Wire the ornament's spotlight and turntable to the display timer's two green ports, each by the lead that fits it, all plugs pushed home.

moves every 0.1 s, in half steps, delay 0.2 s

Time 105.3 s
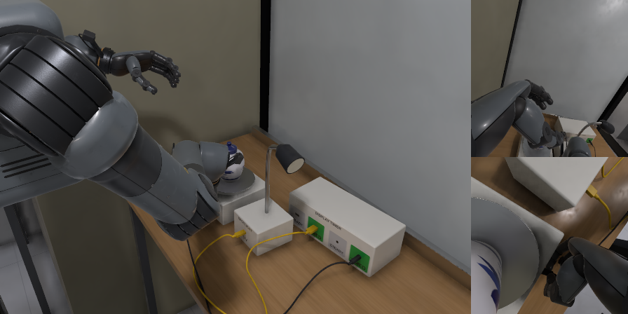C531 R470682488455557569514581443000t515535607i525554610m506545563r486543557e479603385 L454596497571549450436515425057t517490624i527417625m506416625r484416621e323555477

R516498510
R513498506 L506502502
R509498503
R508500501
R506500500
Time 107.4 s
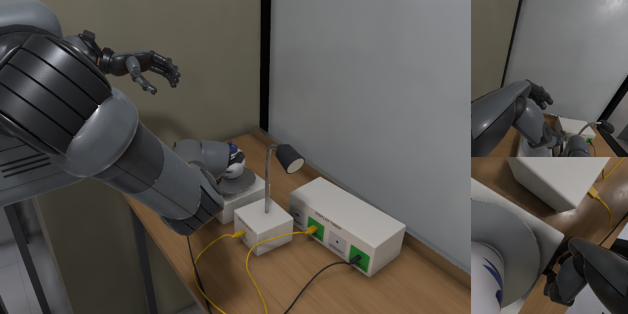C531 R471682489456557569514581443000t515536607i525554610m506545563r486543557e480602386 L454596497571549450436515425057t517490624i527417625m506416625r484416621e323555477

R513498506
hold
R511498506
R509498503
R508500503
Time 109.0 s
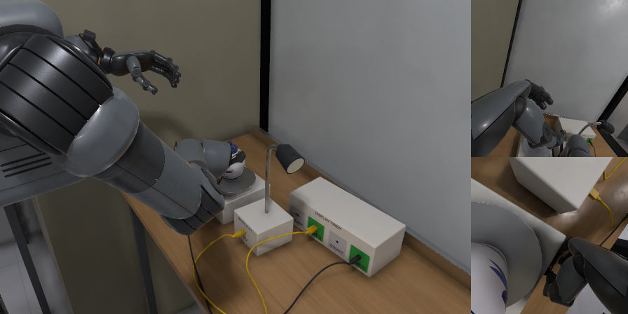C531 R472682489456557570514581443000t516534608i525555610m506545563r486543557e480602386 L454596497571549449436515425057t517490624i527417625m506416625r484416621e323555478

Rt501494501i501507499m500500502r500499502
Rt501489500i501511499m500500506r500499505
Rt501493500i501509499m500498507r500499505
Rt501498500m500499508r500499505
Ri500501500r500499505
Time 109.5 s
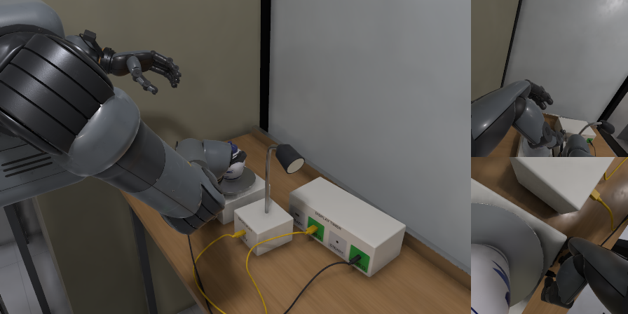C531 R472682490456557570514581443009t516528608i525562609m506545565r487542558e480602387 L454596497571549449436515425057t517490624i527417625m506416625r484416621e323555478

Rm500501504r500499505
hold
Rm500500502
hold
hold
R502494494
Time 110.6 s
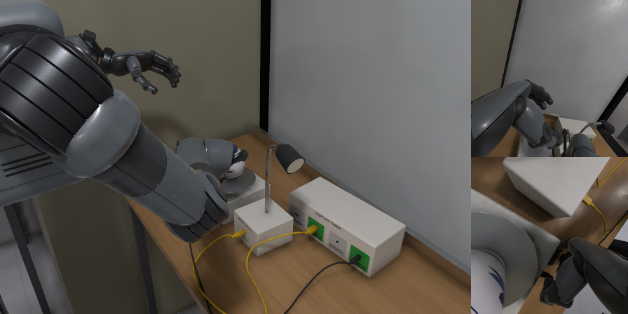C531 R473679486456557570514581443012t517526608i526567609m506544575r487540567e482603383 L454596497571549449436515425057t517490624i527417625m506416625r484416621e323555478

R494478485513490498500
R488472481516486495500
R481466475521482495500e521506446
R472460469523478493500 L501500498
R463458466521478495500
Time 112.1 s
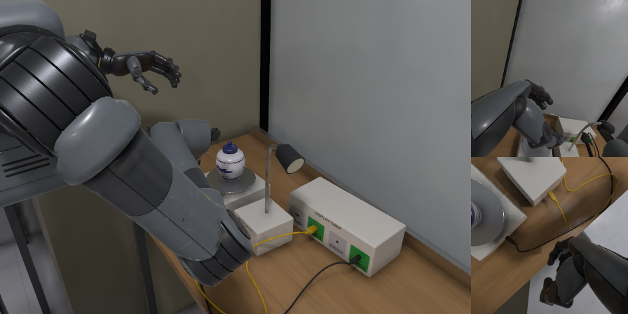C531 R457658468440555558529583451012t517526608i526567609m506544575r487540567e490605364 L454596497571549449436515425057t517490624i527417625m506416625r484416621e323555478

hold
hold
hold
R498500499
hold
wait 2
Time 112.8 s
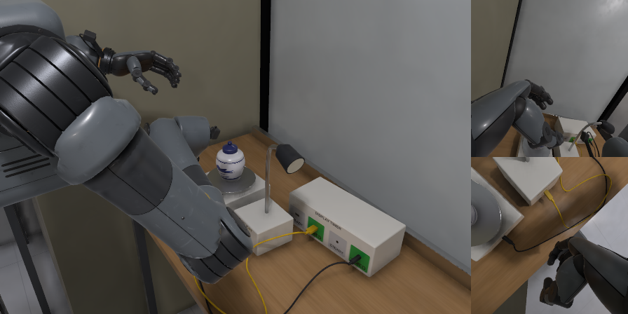C531 R456657468441557557528581448012t517526608i526567609m506544575r487540567e490605365 L454596497571549449436515425057t517490624i527417625m506416625r484416621e323555478

hold
hold
hold
hold
hold
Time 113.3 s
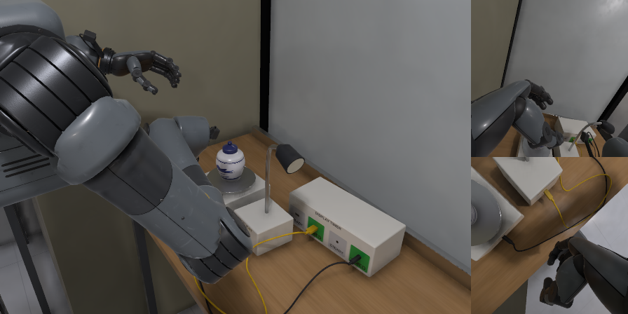C531 R456657468441557557528581448012t517526608i526567609m506544575r487540567e490605365 L454596497571549449436515425057t517490624i527417625m506416625r484416621e323555478

hold
hold
hold
hold
hold
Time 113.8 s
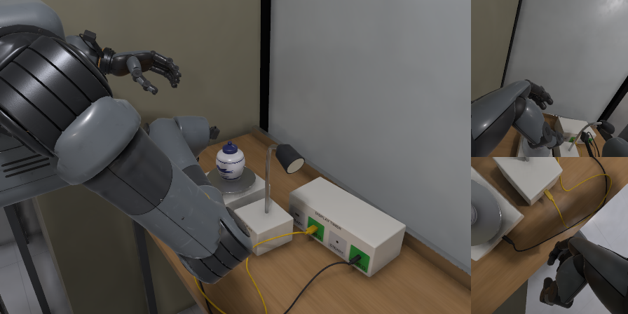C531 R456657468441557557528581448012t517526608i526567609m506544575r487540567e490605365 L454596497571549449436515425057t517490624i527417625m506416625r484416621e323555478

done
